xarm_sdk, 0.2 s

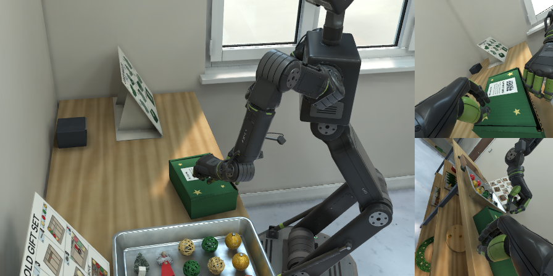R 292 244 841, 23 23 -95, 21 94 28, 6, tips 15 36 125, 21 57 125, 4 57 125, -13 58 122, -27 60 109. L 378 380 928, 21 -34 -92, -75 55 -37, 4, tips 15 -37 124, 23 -56 125, 6 -56 125, -10 -40 66, -22 -39 60. Base. Camera 205 1583 1791, 12 -85 -51, -99 -16 2
right.set_servo_cartesian([291.8, 244.5, 840.8, 163.6, 9.7, 164.3])
right.set_gripper_position(57)
right.move_thumb(15.2, 35.8, 124.7)
right.move_index(21.1, 57.4, 125.5)
right.move_middle(3.8, 57.0, 125.2)
right.move_ring(-12.6, 57.9, 121.7)
right.move_little(-27.5, 60.2, 109.3)
left.set_servo_cartesian([378.4, 379.6, 927.5, -157.8, -7.7, -129.4])
left.set_gripper_position(34)
left.move_thumb(15.2, -37.2, 124.2)
left.move_index(23.5, -56.1, 125.0)
left.move_middle(6.2, -56.0, 125.0)
left.move_ring(-10.0, -40.1, 65.8)
left.move_little(-21.6, -39.2, 59.8)
base.move(0.0, 0.0, 0.0)

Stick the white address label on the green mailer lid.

right.set_servo_cartesian([297.2, 230.3, 840.6, 163.7, 9.7, 164.3])
right.set_gripper_position(56)
right.move_thumb(15.3, 35.5, 124.7)
right.move_index(21.2, 58.0, 125.2)
right.move_middle(4.6, 56.9, 125.7)
right.move_ring(-12.6, 58.0, 121.7)
right.move_little(-27.7, 60.3, 109.4)
left.set_servo_cartesian([384.0, 365.5, 927.1, -157.8, -7.7, -129.4])
left.set_gripper_position(36)
left.move_thumb(15.2, -36.9, 124.5)
left.move_index(23.5, -56.2, 125.0)
left.move_middle(6.2, -56.2, 125.0)
left.move_ring(-10.0, -40.2, 66.2)
left.move_little(-21.0, -39.2, 59.7)
base.move(-5.3, 13.0, 0.0)
